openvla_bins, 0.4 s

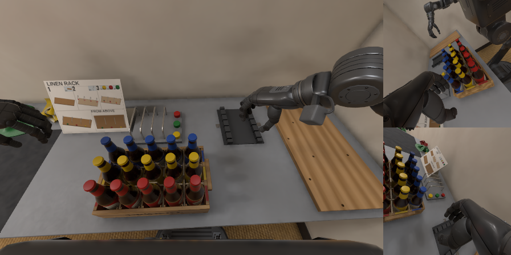R 178 -15 432, -3 59 80, -70 -59 41, 43, tips 15 18 125, 21 76 125, 3 76 125, -13 76 121, -27 79 109. L -418 34 387, 4 60 80, -97 22 -11, 50, tips 15 -14 124, 21 -79 125, 4 -79 125, -13 -79 122, -28 -82 110. Base. Head 0 52. Camera 1433, 0 -61 -79

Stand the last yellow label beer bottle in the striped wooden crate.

128 128 128 128 128 128 114 128 128 128 128 128 128 128 128 128 128 128 128 128 128 128 123 127 128 128 127 127 133 128 128 128 128 128 128 128 128 128 128 128 128 128 128 128 128 128 128 128 128
